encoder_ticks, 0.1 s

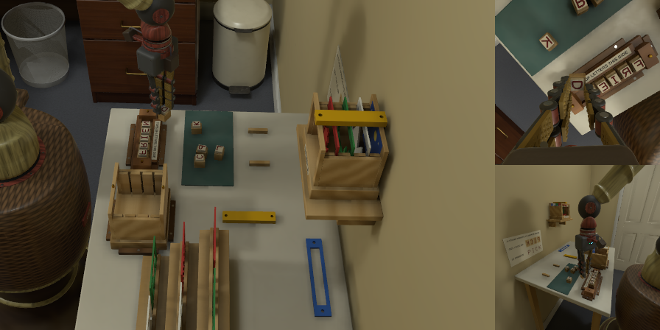R joints -30 -15 36 116 0 43 56, 358 188 904, 1 0 -100, -43 -90 0, 18. Torso joints 115. Camera 628 -911 1979, -3 66 -75, 99 12 6
1707,1872,2463,3364,2043,2536,2682,18,115

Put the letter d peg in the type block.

1684,1861,2462,3378,2041,2537,2928,14,115
